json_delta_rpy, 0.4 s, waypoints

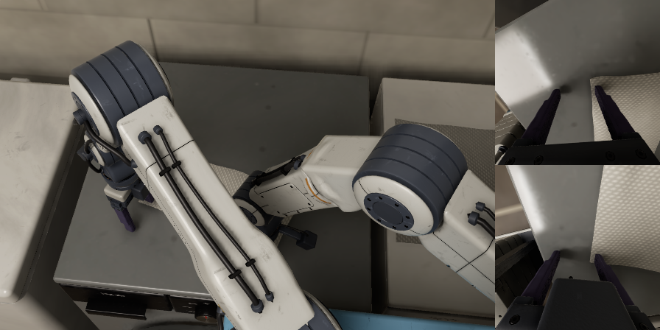R 517 240 873, 0 0 -100, 95 -31 0, 60. L 596 488 873, 0 0 -100, 95 -32 0, 60. Camera 133 201 1811, 53 8 -84, 11 -99 -2

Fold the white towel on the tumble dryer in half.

{"right": {"position": {"x": -4.8, "y": 1.9, "z": 79.2}, "rotation": {"roll": 0.1, "pitch": 0.1, "yaw": 0.0}, "grip": 1.00}, "left": {"position": {"x": -5.4, "y": 1.7, "z": 79.6}, "rotation": {"roll": 0.0, "pitch": 0.1, "yaw": 0.0}, "grip": 1.00}}
